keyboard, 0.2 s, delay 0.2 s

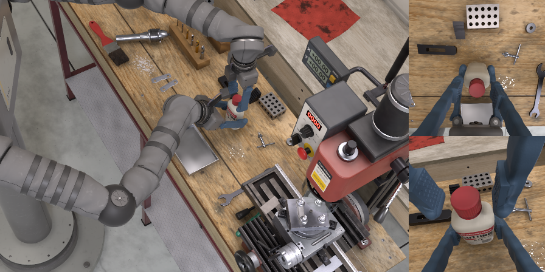R 209 1499 968, 67 63 39, 52 -3 -85, 51. L 205 1412 969, 3 100 -2, 39 -3 -92, 50. Camera 1543, 7 86 51, 100 -8 0

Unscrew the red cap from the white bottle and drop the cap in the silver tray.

R> x8 L> x33
